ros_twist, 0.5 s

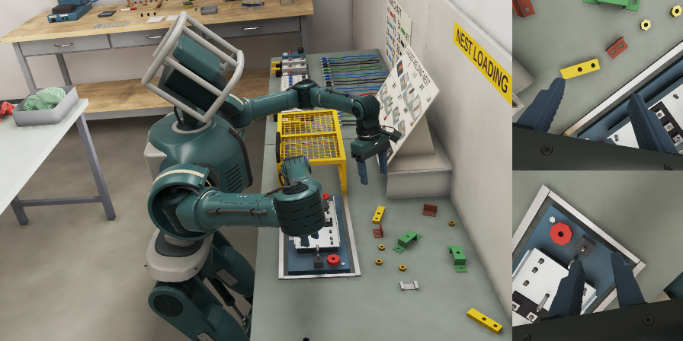R 316 -89 128, 12 -7 -99, -59 -81 -1, 30. L 500 145 170, 11 -13 -99, -75 -66 0, 69. Base. Camera 381 -1114 986, -15 84 -52, 99 11 -11

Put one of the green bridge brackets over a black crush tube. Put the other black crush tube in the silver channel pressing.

right_twist: {linear: {x: -0.012, y: -0.188, z: -0.031}, angular: {x: 0.00, y: 0.02, z: 0.02}}
right_gripper: {position: 0.030}
left_twist: {linear: {x: 0.072, y: -0.096, z: -0.052}, angular: {x: 0.01, y: 0.00, z: 0.12}}
left_gripper: {position: 0.069}
cmd_vel: {linear: {x: 0.000, y: 0.000}, angular: {z: 0.000}}
